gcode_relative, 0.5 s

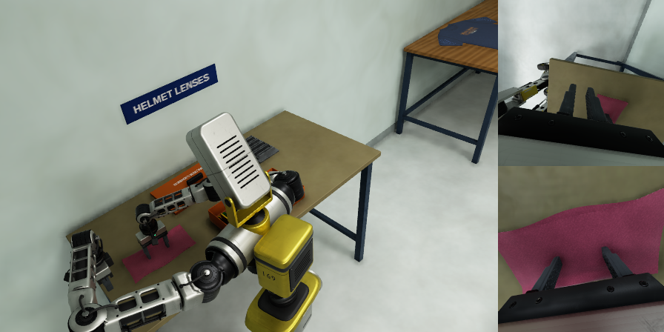R 523 57 14, 1 0 -100, 27 96 0, 76. L 421 327 183, 0 0 -100, 97 -26 0, 20. Base. Camera -509 626 1215, 52 -61 -61, -81 -58 -11

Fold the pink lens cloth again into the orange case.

T1 G91 G1 X0.6 Y-0.5 Z0.1 A0.0 B0.2 C0.0 S57.9
